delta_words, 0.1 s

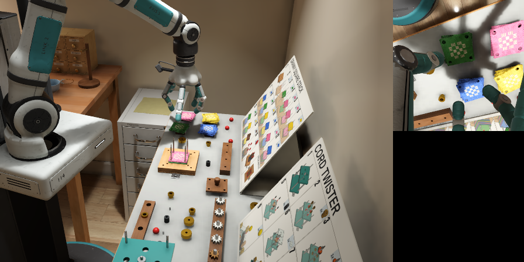R -24 559 1152, 0 100 -1, 99 0 17, 69, tips 0 -42 147, 113 -36 129, 25 34 147, -25 34 147, -113 -37 129. Base. Camera 658, 1 49 87, 100 -3 0

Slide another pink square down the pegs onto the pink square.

R right 3 down 5 away 40 tipaway 1 cw 1 open 1t500500500i499500500m500500500r500500500l499500499
